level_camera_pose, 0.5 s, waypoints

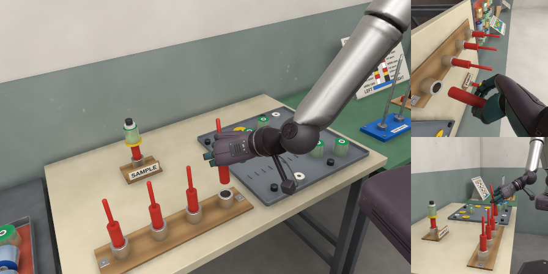R 9 458 627, -21 58 79, -97 0 -25, 22, tips 15 27 124, 24 64 126, 6 63 125, -10 42 56, -22 41 51. Base. Camera 628, -4 53 84, 100 7 0
R502614407479558579403500475022t500500500i500500500m500500500r500500500l500500500 B500500500

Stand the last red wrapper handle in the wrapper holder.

R502616407479558579403500474007t503524492i498487496m499489496
